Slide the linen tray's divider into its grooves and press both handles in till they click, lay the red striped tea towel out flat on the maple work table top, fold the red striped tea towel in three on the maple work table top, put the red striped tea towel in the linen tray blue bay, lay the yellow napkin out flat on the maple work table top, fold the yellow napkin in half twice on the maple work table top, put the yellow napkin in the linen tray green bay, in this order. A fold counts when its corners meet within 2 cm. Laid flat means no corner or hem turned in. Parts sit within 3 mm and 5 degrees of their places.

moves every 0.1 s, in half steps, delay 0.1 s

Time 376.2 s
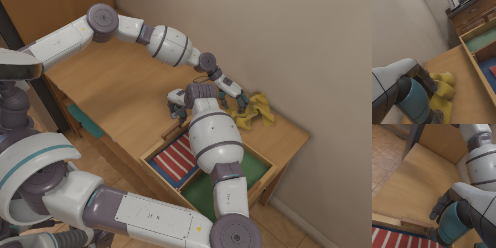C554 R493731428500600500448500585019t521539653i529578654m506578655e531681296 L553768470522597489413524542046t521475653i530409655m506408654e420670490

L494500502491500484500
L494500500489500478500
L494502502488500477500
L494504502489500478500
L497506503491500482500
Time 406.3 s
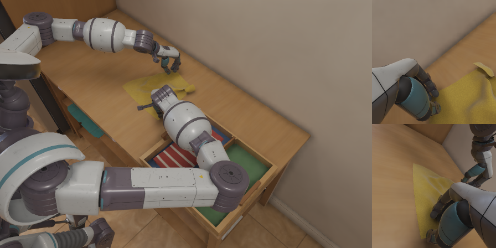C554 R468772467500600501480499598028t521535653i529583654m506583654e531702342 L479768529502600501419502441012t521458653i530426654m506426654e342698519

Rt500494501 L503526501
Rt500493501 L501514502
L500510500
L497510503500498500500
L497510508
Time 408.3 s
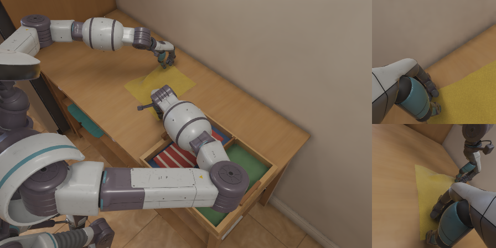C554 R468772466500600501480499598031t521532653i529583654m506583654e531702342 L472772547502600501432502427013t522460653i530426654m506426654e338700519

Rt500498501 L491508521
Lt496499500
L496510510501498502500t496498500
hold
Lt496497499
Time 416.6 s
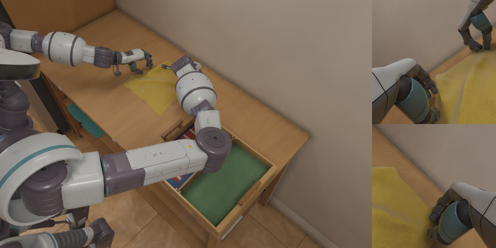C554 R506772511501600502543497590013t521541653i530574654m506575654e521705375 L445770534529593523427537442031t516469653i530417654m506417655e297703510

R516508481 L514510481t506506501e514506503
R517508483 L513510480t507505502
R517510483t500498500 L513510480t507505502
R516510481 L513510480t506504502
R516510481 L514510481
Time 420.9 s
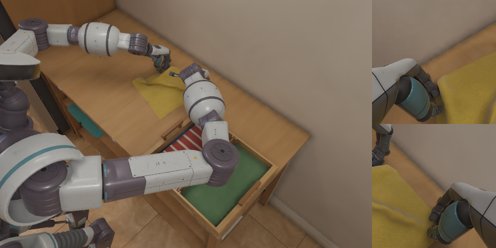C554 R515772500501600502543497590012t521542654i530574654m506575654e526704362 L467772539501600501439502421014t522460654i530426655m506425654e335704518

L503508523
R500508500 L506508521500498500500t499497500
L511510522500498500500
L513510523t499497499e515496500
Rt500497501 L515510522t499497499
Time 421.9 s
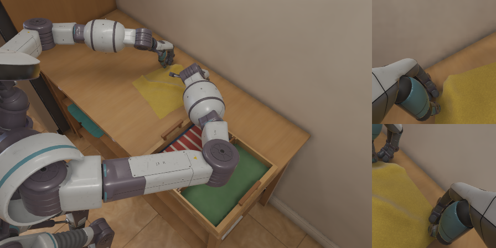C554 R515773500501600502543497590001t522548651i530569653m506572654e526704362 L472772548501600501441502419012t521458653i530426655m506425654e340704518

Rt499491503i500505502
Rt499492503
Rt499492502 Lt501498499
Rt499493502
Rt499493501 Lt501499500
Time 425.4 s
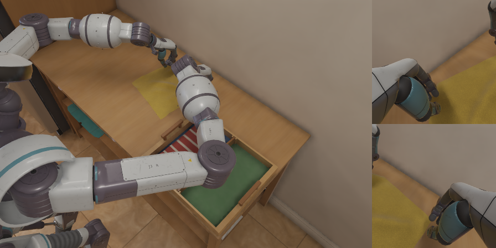C554 R512758492501600502569498572013t521541653i530574655m506575654e521699358 L472758533501600501425502434012t521458653i530425655m506425654e337698518

B450535501
B448536500
B449536500
B451534500
R500502500 B456531500
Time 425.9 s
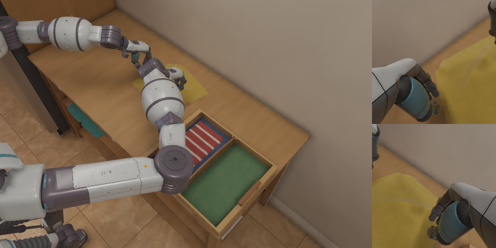C554 R481757486501600502569498573013t521541653i530574655m506575654e492699353 L441758527502600501425502434012t521458653i530425655m506425654e308698512

B463526500
B472520500
B482512501
hold
hold
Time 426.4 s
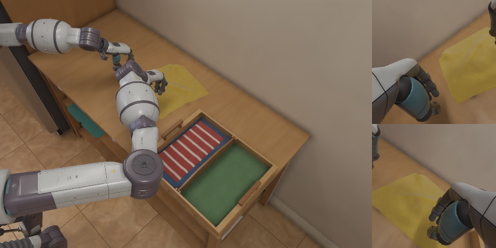C554 R462757482502600502569497573013t521541653i530574655m506575654e471699349 L422757524502600501425502434012t521458653i530425655m506425654e287698508

hold
hold
hold
hold
hold
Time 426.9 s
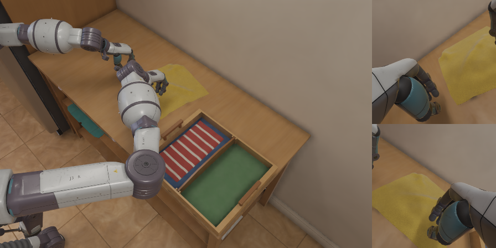C554 R463758483501600502569498573013t521541653i530574655m506575654e471699349 L423758524502600501425502434012t521458653i530425655m506425654e287698508

hold
hold
R502504495500502500500 L507504497
R506508489500504500500 L512506493500502500500
R515516479500508500500 L526514485500504500500
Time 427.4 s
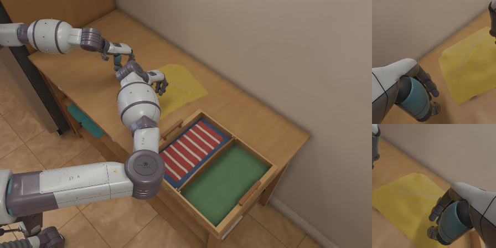C554 R463758482501600502569498572013t521541653i530574655m506575654e471699349 L424758523502600501425502434012t521458653i530425655m506425654e287699507

R524522473500512500500 L537522481500506500500
R527528470500514500500 L547528477500508500500
R527528470500514500500 L545528478502508499500
R524528469500514500500e504508477 L544526476502508499500e540510493
R524528469500514500500 L542526477502508499500
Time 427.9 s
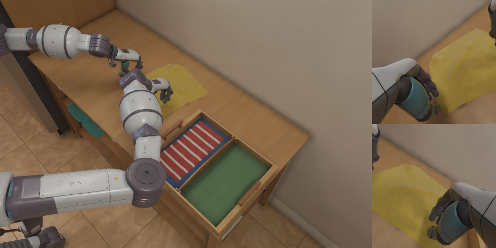C554 R470765474501600502577498564013t521541653i530574655m506575654e472702343 L435765518501600501421502439012t521458653i530425655m506425654e297703506

R521526472499512498500 L537524479
R515526479497508499500 L526526485500504500500
R509522490500504500500 L514526492
R504522499500502500500 L506524498
R500520500 L500520500
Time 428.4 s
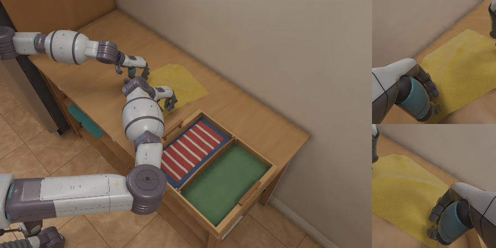C554 R473770470502600502581498559013t521541653i530574655m506575654e472704340 L440770515501600501419502441012t521458653i530425655m506425654e303705504

R497516499 L499512498
R493510488 L494506490
R486508475e505498481 L486504475
R476506456 L475506458t500501501e475502503
R467506440 L467506444
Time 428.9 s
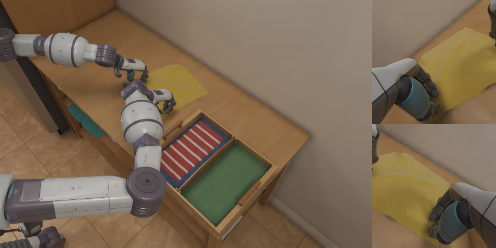C554 R471772467502600502581497558010t522545653i530574655m506575654e472706338 L439772512502600502419502441011t521457652i530425655m506425654e302707504

R461506429t499496501 L462506431t501503501i500501500
R461506425t499495501 L459506426t501504501e468508502
R461504429 L460506428
R461504436t499494501e505496453 L461504436t501506502
R467504451 L471506449
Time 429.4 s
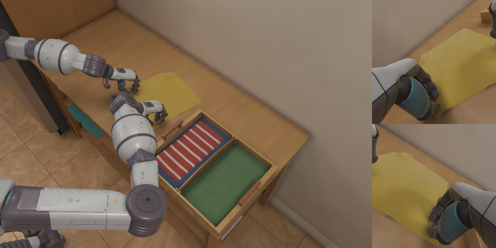C554 R462772450502600502581497558011t522543653i530574655m506575654e474706324 L429772495502600502419503441010t521456653i530426655m506425654e294708504

R478504468 L480506467t501506502
R490504485t499495501 L490508485
hold
hold
hold
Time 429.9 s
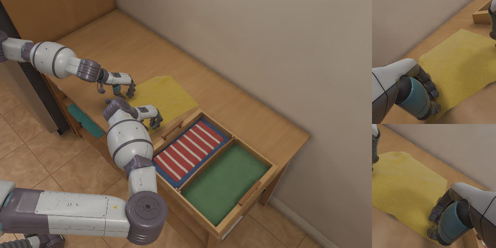C554 R458772445502600502581497558013t522541653i530574655m506575654e474705319 L426772489502600502419503441011t521457654i530426655m506425654e292709504

R501502497 L499506498t500506501
R501500497 L499502498
R501496497t499497501 L500498500
R502492499t499496501i500502500m500502500 L501492502t501505500i500499500m500499500
R503490501t500494500i500506499m500506500 L501490504t501507499i500495500m500496500
R506490504t500494499i500509499m500509500 L503490503t500506499i500492500m500492500e501488504
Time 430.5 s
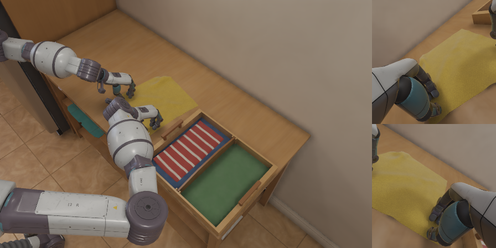C554 R458771444502600501581498558018t521537654i530575655m506576654e474705319 L426771489502600501419502441017t522463654i530426655m506425654e292709505

R509494505t501492499i500511500m500511500 L506496504t499507499i500489500m500490500
R509498507t501491499i500511500m500511500 L509498507t499507500i500489500m500489500
R509502507t501490500i500511500m500511500 L509500507t500509500i500488500m500489500
R509502507t500491500i500510500m500509500 L509500507t500510500i500489500m500489500
R509500507 L509500505t500507500m500493500
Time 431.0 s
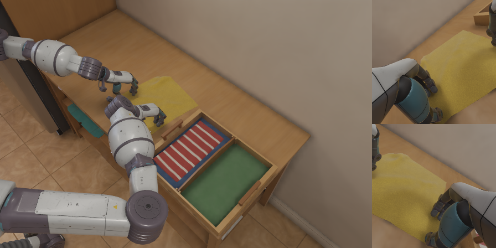C554 R460770446502600501581498558043t522526653i530589654m506590654e474705319 L428770490502600502419502441041t521473653i530412655m506411654e293708505

R509500507498500501500 L511500506
R509500507 L511500506
R507502506 L509502505498500501500
R504506505 L506504504
R501508504 L503506503
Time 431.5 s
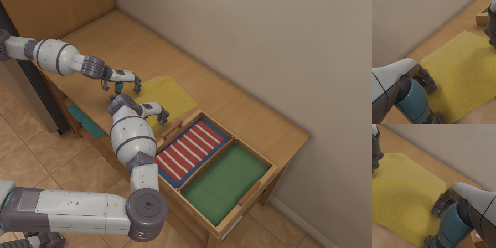C554 R462771447501600500581499558055t521521653i530596654m506596654e474705321 L430771492501600501419501441055t521480653i530404655m506404654e295708504

R501510502 L501510502
R500510500e500498500 L498510501
R500510500 L498510501
hold
R500508500
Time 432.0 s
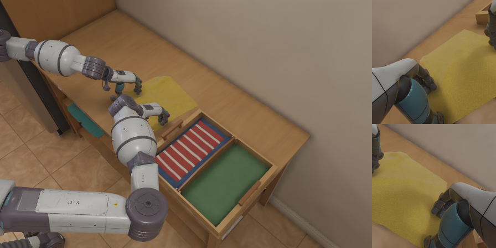C554 R463772448501600501581499558055t521520653i530596654m506596654e474705321 L430772492501600501419502441055t521480653i530404655m506404654e295709504

L500506500
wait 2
Rt500501500 Lt500498500i500501500
R502508499t501506500i500497500m500499500 Lt501494500i500503500m500502500
Rt501514498i500492499m500496499 L501506502t500498500i500501500m500501500
Rt502525496i500485498m500492499 L503506503
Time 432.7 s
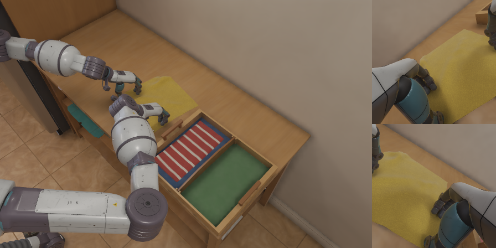C554 R462772448501600500581499559055t521521653i530596654m506596654e474705321 L430772492501600500419501441053t521479653i530405655m506405654e296709504

R503508501502500499500t502527494i500485497m500491498 Lt501492499i500506499m500503499
Rt501516497i500490499m500493499 Lt500499500i500502500m500501500
Rt500502500i500497500m500495500 Lt500497500i500502500m500501500
Rt499494503i500502501m500498501 Lt501491499i500505500m500503500
Rt499492503i500502501m500498501 Lt500501500i500499500m500501500
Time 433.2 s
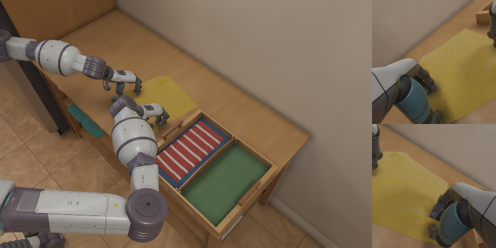C554 R463773448501600501581498559016t523545649i530579652m506585653e474705321 L431772492501600500419501441047t521475653i530409654m506407654e296709504

Ri500503501m500499501 Lt500501500i500501500
Rt499492502i500503501m500501501 Lt500502500i500499500
Rt499488502i500506501m500504501
Rt499485502i500508501m500506501 L500504500t500497500i500503500m500501500
R500506500t499486502 Lt500501501i500500501
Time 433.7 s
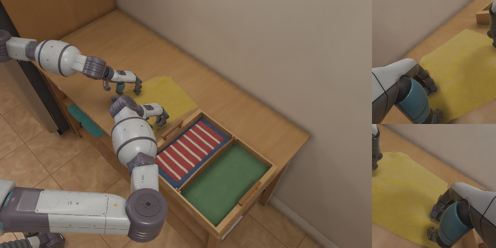C554 R463773448501600501581498559024t522539651i530583654m506585654e474705321 L431772493501600501419501441043t522473652i530410654m506408654e296709504

Rt500487502m500504501 Lt500500501i500501500
Rt500489502m500503501 Lt500495500i500503500m500502500
Rt500489501m500502500 Lt500493499i500506499m500503500
Rt500496501i500499500m500498500 Lt501493499
Rt500501500m500499499 Lt501493499i500505499m500503500
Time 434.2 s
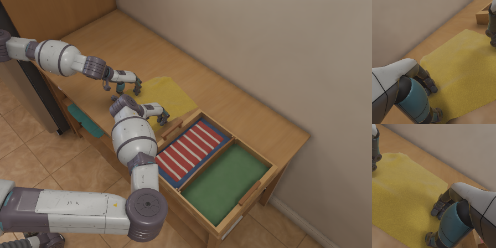C554 R463772448501600501581499558042t521528653i530589654m506591655e474705321 L431772492501600501419501441037t521469653i530414655m506410654e296709504

R500508500t501508499i500497499m500497499 L501504502t500497500i500502500
Rt501514498i500493499m500496499 Lt500499500
Rt502520496i500490498m500494499 Lt500501500m500501500
R503508501t502523494i500487497m500493498 L501504502m500501500
Rt502518495i500489498m500493499 Lt499500500m500502500
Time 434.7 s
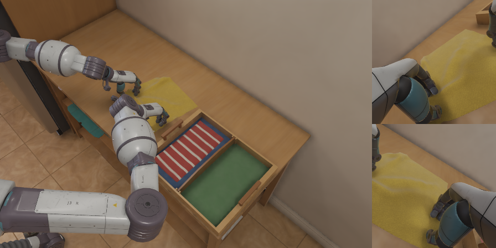C554 R463773448501600501581499559021t522542651i530581653m506585653e474705321 L431772493501600501419501441029t522465652i530418654m506414654e296709504

Rt501509498i500494499 L501504502t500496500i500503500m500502500
Rt500499502i500499501 L501504502t500491498i500506498m500503499
Rt499494503i500502501m500499501 Lm500503499
Rt499493503i500502501 Lt500495499i500503499
Rt499493503i500503502 Lt500502501i500499501m500501501
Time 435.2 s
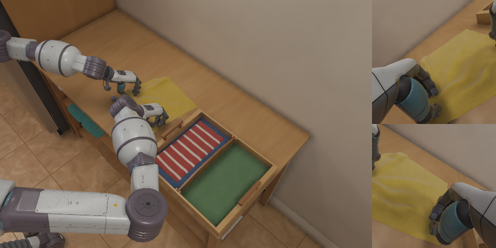C554 R463773448501600501581498559005t523551649i530574652m506579652e474705321 L431773493501600501419501441019t522459651i530422653m506417653e296709504

R502504499t499494502i500503502m500500501 Lt500499500i500501500m500501500
R503504501t499491502i500504501m500502501 L501502502t501495500i500504500m500503500
Rt499488502i500506501m500503501 Lt500496500i500503500
Rt499488502i500506501m500503501 Lt500499500
Rt499489502i500505501m500503501
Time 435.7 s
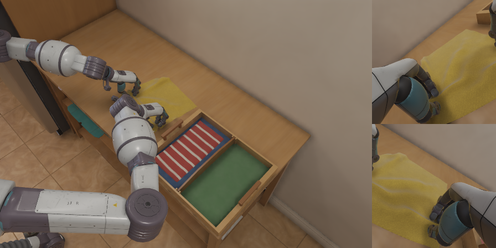C554 R463773448501600501581498558014t522544651i530578653m506580653e474705321 L431773493501600501419501441013t522456651i530425653m506420653e296709504

Rt499489502i500504501 Lt500503501i500499501
Rt499490502i500503501 Lt499504502m500500501
Rt499490502m500501501 Li500498501
Rt499491502
Rt499491502 Li500500501m500501500
